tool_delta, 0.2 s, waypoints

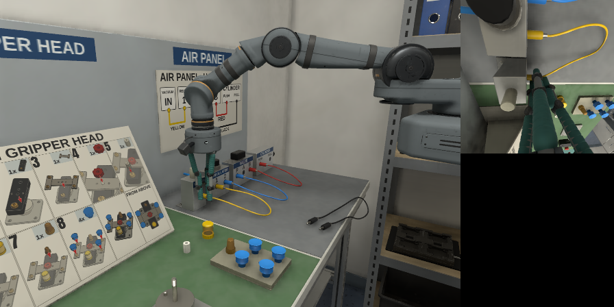R -72 342 815, 2 100 -1, 97 -2 22, 17. Base. Camera 394, 0 26 97, 100 0 0

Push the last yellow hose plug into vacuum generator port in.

R501500500502502499483 B500500500
